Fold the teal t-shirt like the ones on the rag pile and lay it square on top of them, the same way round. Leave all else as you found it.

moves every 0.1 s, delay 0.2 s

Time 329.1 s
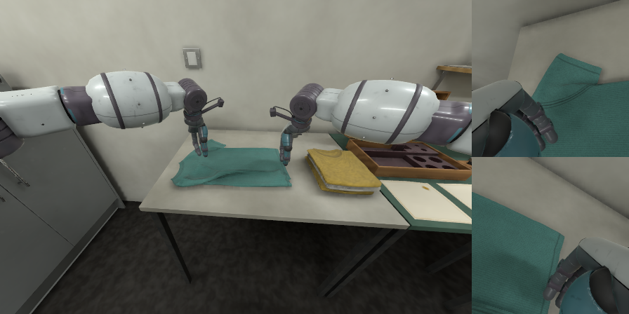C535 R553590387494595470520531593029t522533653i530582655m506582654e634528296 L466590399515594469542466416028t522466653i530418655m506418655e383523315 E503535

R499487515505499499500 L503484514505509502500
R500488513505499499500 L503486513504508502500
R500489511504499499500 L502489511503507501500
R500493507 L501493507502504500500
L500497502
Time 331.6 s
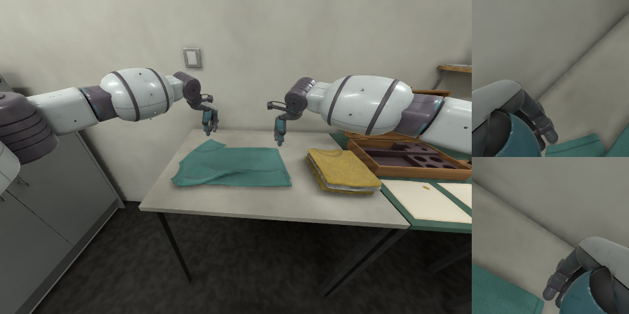C535 R553585417499600496509504599029t522533653i530582655m506582654e626528303 L470583436499600496463496407029t522466653i530418655m506418655e392527321 E503535

R499512507502498500500 L501513510502507499500
R500511507502498500500 L500512509502507499500
R500510506 L499513508502507500500
R500508505501498500500 L500511506501506500500
R500508504 L500509505501505500500
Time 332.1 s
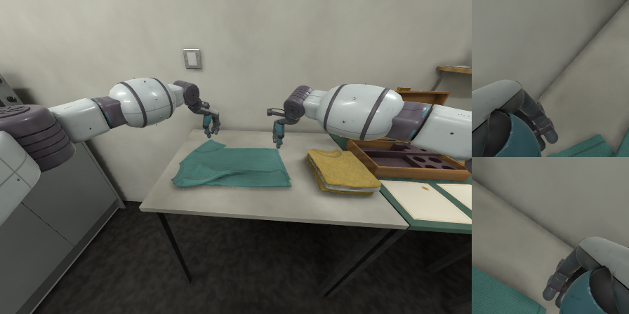C535 R553591422500600499506501600029t522533653i530582655m506582654e625531304 L471590442500600499451499413029t522466653i530418655m506418655e396533323 E503535

R501505502501499500500 L500506503
R500503501501500500500
hold
hold
hold
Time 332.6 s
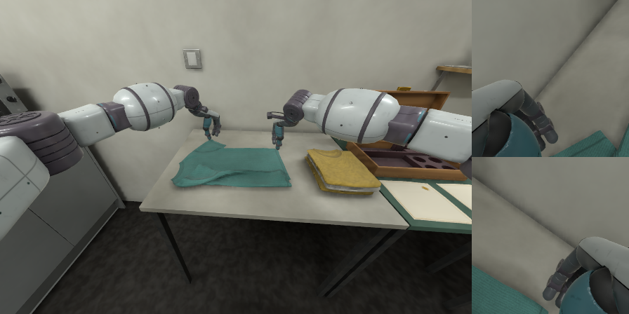C535 R553593423500600500504500600029t522533653i530582655m506582654e624533305 L471593443500600500446500416028t522466653i530418655m506418655e398537324 E503535

R500504501 L500505501500501499500
R500508502 L500510501
R500512503 L500514502500502500500
R501513503 L501515502500502500500
R501512503 L501514502500502500500
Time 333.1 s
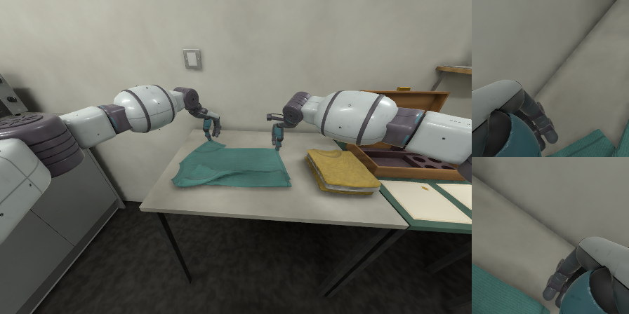C535 R553596424500600500504500600029t522533653i530582655m506582654e624534305 L471596444500600501445501416029t522466653i530418655m506418655e398538324 E503535

R501511502e498501502 L501512501
R500506501500500499500e498499502 L500507501500501500500
R500502500 L500504500e501499501
R500499500500500500500 L500500500
R500500500
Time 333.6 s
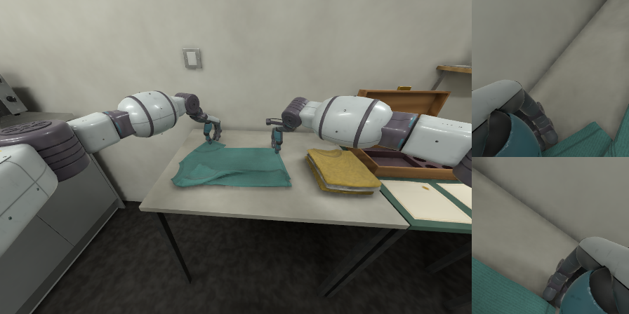C535 R553600425500600500504500600029t522533653i530582655m506582654e623535306 L471601444500600500443501418028t522466653i530418655m506418655e400542324 E503535

hold
hold
hold
hold
R500501500 L500501500
R500502500 L500502500
